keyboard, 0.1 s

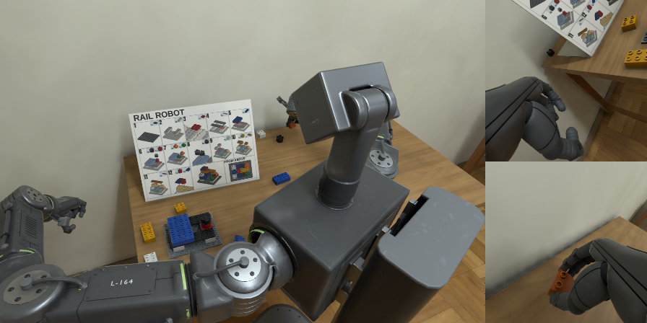R 249 728 1144, -25 93 28, 73 -1 69, 26, tips 13 19 104, 19 58 105, 5 58 105, -8 35 48, -18 33 44. L -431 690 530, 0 100 0, -15 0 -99, 16, tips 14 -20 91, 14 -59 92, 5 -37 63, -8 -34 55, -18 -33 50. Base. Camera 789, 3 64 76, 100 -4 0

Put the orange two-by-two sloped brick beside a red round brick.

R> d1 s5 q7 x15
